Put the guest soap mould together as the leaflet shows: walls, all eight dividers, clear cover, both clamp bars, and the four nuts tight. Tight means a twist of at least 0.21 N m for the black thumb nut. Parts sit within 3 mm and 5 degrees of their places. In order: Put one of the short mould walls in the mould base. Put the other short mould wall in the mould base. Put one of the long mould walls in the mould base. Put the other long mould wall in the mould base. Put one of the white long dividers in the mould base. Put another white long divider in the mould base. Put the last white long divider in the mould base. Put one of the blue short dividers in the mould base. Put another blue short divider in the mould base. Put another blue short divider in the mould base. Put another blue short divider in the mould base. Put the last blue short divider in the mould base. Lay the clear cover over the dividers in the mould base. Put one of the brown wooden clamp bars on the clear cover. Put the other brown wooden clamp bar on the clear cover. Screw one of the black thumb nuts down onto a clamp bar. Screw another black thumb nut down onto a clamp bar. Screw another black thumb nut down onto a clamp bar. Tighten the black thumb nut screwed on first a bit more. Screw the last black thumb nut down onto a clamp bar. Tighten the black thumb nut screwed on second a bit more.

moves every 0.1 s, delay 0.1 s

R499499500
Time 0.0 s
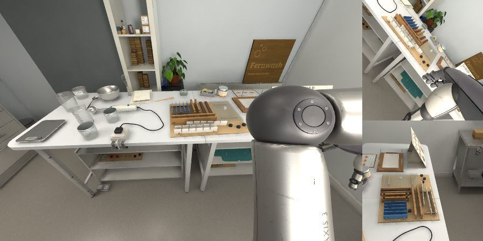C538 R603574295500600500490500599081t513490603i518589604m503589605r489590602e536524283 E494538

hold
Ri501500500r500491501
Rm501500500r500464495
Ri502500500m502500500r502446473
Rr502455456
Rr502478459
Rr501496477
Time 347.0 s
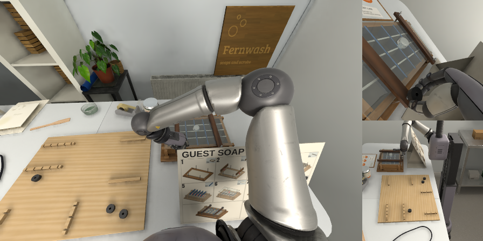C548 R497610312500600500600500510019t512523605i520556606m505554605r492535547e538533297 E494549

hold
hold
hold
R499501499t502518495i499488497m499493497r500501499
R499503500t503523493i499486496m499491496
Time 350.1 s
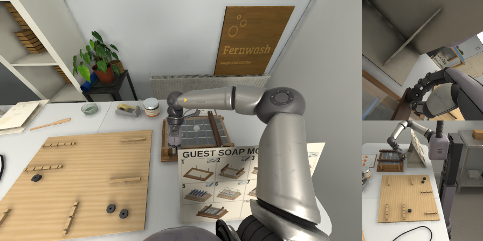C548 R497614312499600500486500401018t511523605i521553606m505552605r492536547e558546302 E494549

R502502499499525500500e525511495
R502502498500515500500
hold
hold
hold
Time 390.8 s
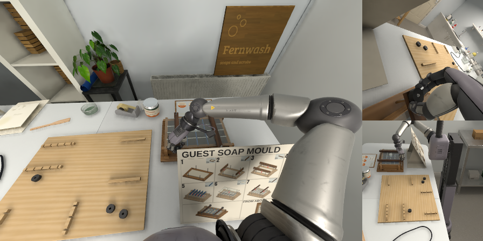C548 R497615312499600500416499446023t511521604i519557606m503555606r491535547e576546293 E494549

R499499499501454500500t501493500i500508499m501509499r500499504
R499499499500446500500t501495500i501506499m501510499
R499499499500440500500m501506500r500500506
R498500499500438500500t501499500i500501500m501501500r500500505
R498499499500438500500
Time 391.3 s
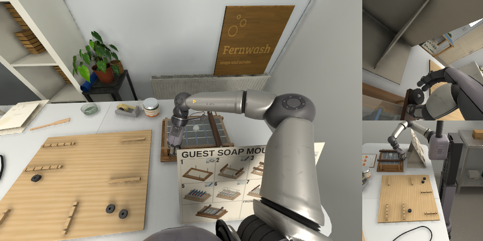C548 R497615312499600500474500404037t512515604i520564605m505565605r491534552e564550301 E494549

R498499499500438500500
R499499499500438500500
R499499499500438500500
R499499499501439499500e470486498
R499499499501439499500e471474491
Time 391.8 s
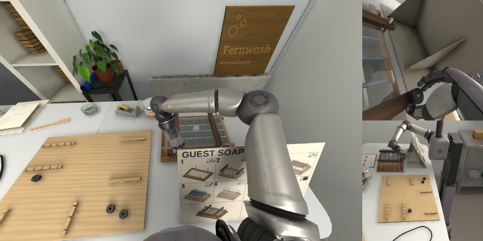C548 R497615312499600499561500421037t512515604i519564605m505564605r491534555e547550305 E494549

R499499498501438499500e473465485
R500499498500440500500
R500499499500448500500
R501499500499460500500
R500499500500476500500
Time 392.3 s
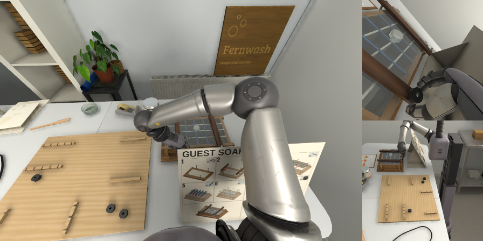C548 R497614312500600500600500494037t512515604i519564605m505564605r491534555e539540301 E494549

R499499500500489500500
hold
R499500499
hold
hold
hold
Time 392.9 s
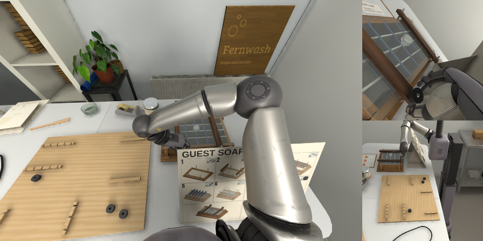C548 R497614312500600500600500509037t512515604i519564605m505564605r491534555e539538300 E494549

hold
R500500499
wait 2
Rt500505500i500495500m500496500
hold
Rt500505500i500495500m500496500
Rt500504500i500495500m500496500
R500500500t500504500i500495500m500496500
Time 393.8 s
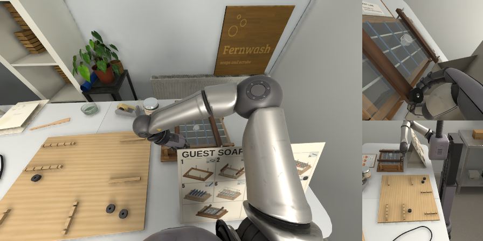C548 R497614312500600500600500509029t513519604i519560605m505560605r491534555e539539300 E494549

Rt500504500i500495500m500496500
Rt500499500i500499500m500496500
Rm500496501
Rt500502499i500498499m501500500
Rt501515497i499492498m500496498r500500499
Rt502524493i499488497m500492496r500500498
Rt502521494i499490497
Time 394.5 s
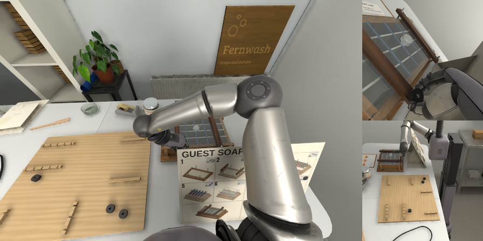C548 R497614312500600500600500509021t512521604i520555605m506555605r491534555e539539300 E494549

R500499498500504500500t502522493i499489497m499491496r500500498
R500499498500511500500i498489496m499490496r500500498
R500500499500521500500t502523492r500500498
R500500499500532500500t503526490i498487495m500489495r500500498
R500499499500543500500t503527489m500488495r500500498
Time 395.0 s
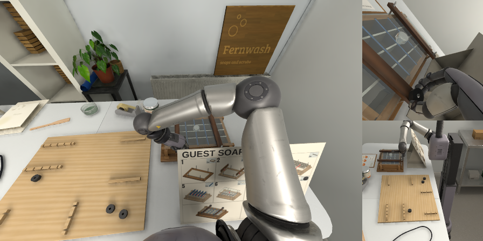C548 R497614312500600499600500494020t512522604i520554605m505555605r491534552e539539300 E494549

R500499498500554500500t504528489i498486496r500500498
R500500499500561500500i497486495r500501498
R500500499500565500500t504529488m499487494r500501498
R500500499500566500500r500501498
R499499499500566500500i498485495
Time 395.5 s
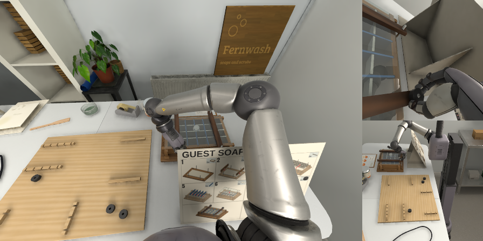C548 R497614312499600500563500422019t512523604i520554605m506555605r491535548e542542302 E494549

R499499499499566500500r500501499e541509498
R500499499500566500500e551515496
R500500499499566500500e559519492
R500499499500567500500
R500499499500563500500e553509481
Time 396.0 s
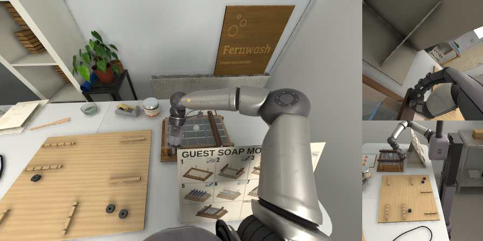C548 R497614312499600500480500402019t512523604i521554605m506555605r491536547e559547301 E494549

R500499499500556500500
R499499499500545500500
R499499499500534500500
R499499499500522500500
R499499499500512500500t506529488m499486494
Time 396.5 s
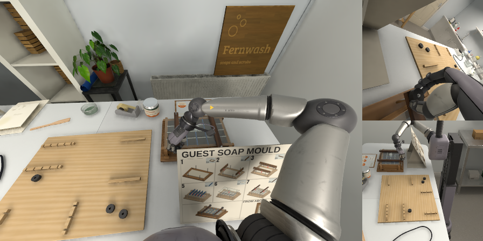C548 R497615312500600500416500445019t512523604i521554605m506556605r491536547e576548294 E494549

hold
hold
hold
Rt504522492i498489496m499489496
R500499499501499500500t501508498i499496499m500496499
R500499499500493500500t500499500i500501500m500501500
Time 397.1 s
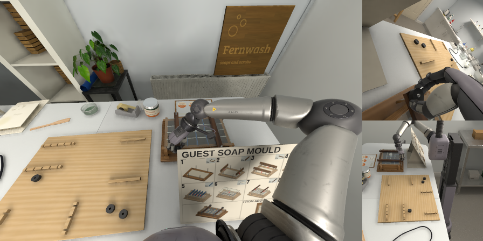C548 R497615312499600500411499454019t513523604i521554605m506555605r491536547e578547292 E494549

R500499499500485500500t500498500i500502500m500502500
R499500499500474500500t500497500i500503500m500503500
R499500500500465500500t500496500i500504500m500504500
R499500500500454500500t500493500i500508500m500508500r500499504
R498500500500446500500t500495500i499506500m500504500r500498505
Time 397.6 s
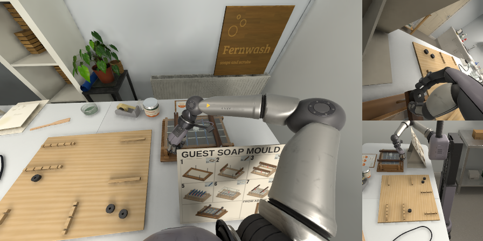C548 R497615312499600500430499429028t512519604i521558606m506560605r491536547e574549296 E494549

R498499499500441500500r500498506
R498499498500439500500r500499504
R499499498500438500500r500500503
R499500499500438500500r500500502
R499500499501438499500
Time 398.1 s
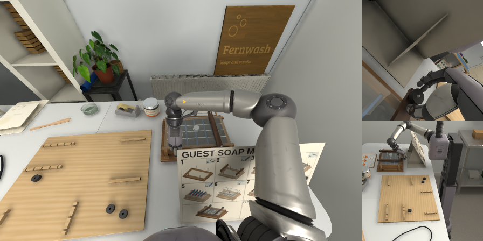C548 R498615312499600499510499401036t512515604i520564606m506563605r491534554e557552304 E494549

R499499499501438499500
R498499499501438500500e468480496
R499499499500439500500e469468489
R499499499500439500500e474465486
R500499499500440499500
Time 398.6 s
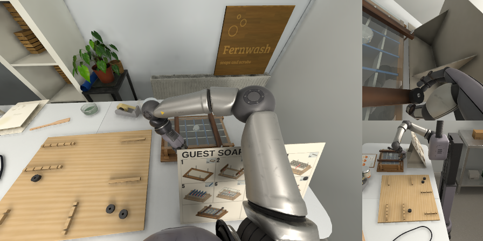C548 R497615312499600500585500448036t512515604i520564606m506563605r492534555e542547304 E494549

R500499499500448499500
R500499499500460499500
R500499499500476500500
hold
hold
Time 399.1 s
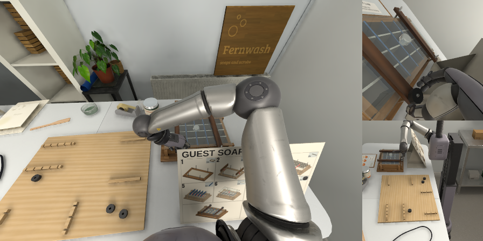C548 R497614312501600500600499506036t512515604i520564606m506563605r492534555e539539301 E494549

hold
Rt500504500i500495500m500496500
Rt500505500i500494500m500495500
Ri500494500m500495500
Rt500504500i500494500m500495500
Rt500504500i500494500m500495500
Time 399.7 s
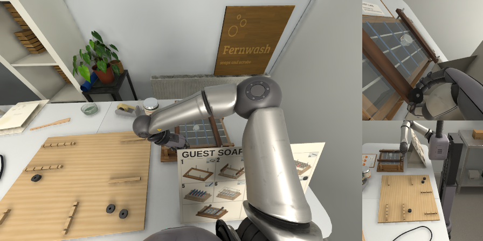C548 R497614312500600500600500509027t512519604i520558606m506559605r492534555e539539300 E494549

Rt500504500i500493500m500495500
Rt500499500i500498499m500495500
Rt501506499i499495499m500497499
Rt502518495i498490497m499493497r500500498
Rt503529489i498485495m499489494
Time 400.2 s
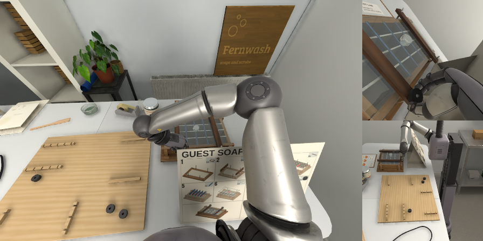C548 R497614312500600500600500509022t512520605i520554606m506554606r492534555e539539300 E494549

R499500499500501500500t504531487i498483493m499487493r500500497
R499500499500507500500t504531487i497482493m499486493
R500499500500515500500r500500498
R500499500500527500500r500500498
R500499499500537500500m500487494r500500498
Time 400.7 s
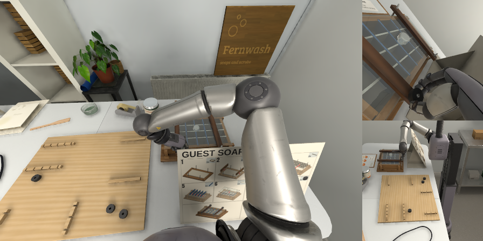C548 R497615312500600499600500499018t511522604i519554606m504553605r492534552e539539301 E494549

R500500499500549500500
R500500499500558500500t506530487r500501498
R500500499500564500500
R500500499500566500500
R500500500500566500500r500501498
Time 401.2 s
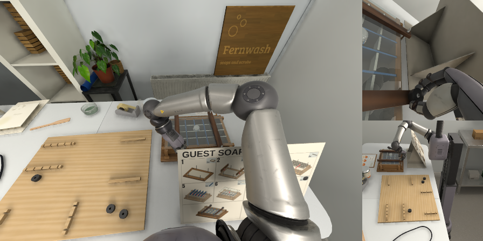C548 R498615312500600500570500429018t511523604i519554606m504553605r491535549e541543302 E494549

R500500500500566500500
R500499500500566500500e546510496
R500500500500567500500e556515493
R501500500500567500500e561519489
R501500500500565500500
